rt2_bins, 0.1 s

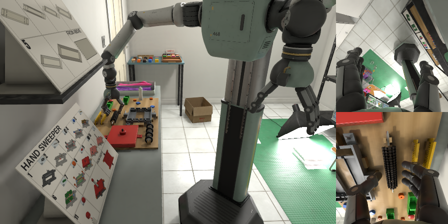R 394 -552 868, 0 0 -100, 72 -70 0, 45, tips 0 -33 145, 23 31 146, 0 31 146, -23 31 146. L 455 359 1159, 0 0 -100, 0 -100 0, 126, tips 0 76 145, 23 -74 147, 0 -74 147, -23 -74 147. Base. Camera 1032 502 1400, -66 -63 -41, -69 72 0

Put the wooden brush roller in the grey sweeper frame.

0 127 128 125 128 128 128 164 128 129 128 128 127 128 128 127 128 128 127 128 128 128 128 128 128 128 0 128 128 128 128 128 128 128 128 128 128 128 128 128 128 128
